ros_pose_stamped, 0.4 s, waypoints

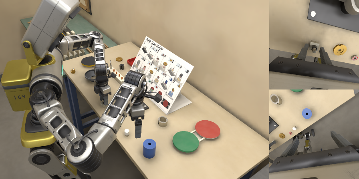R 371 -297 242, -1 0 -100, 0 -100 0, 110. L 287 107 37, 0 0 -100, 35 -94 0, 40. Base. Camera 220 -947 934, 18 77 -62, 97 -22 0
right_pose: {position: {x: 0.3708, y: -0.2970, z: 0.2417}, orientation: {x: 1.000, y: -0.001, z: -0.003, w: 0.001}}
right_gripper: {position: 0.1100}
left_pose: {position: {x: 0.2871, y: 0.1065, z: 0.0374}, orientation: {x: -0.984, y: -0.178, z: -0.002, w: 0.000}}
left_gripper: {position: 0.0396}
base: {forward: 0.0000, left: 0.0000, turn_left: 0.000}

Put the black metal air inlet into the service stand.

right_pose: {position: {x: 0.3707, y: -0.2969, z: 0.2417}, orientation: {x: 1.000, y: -0.001, z: -0.003, w: 0.001}}
left_pose: {position: {x: 0.2869, y: 0.1062, z: 0.0316}, orientation: {x: -0.984, y: -0.178, z: -0.003, w: 0.000}}
base: {forward: -0.0002, left: 0.0000, turn_left: 0.000}
